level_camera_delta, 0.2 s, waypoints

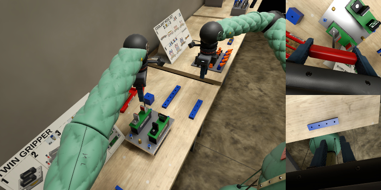R 246 519 649, 0 100 -1, 56 1 83, 28. L -52 477 514, 0 100 0, -9 0 -100, 83. Base. Camera 738, -7 70 72, 99 11 0

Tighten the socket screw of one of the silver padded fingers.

R500500500500500500500 L499501500500557500477 B500500500
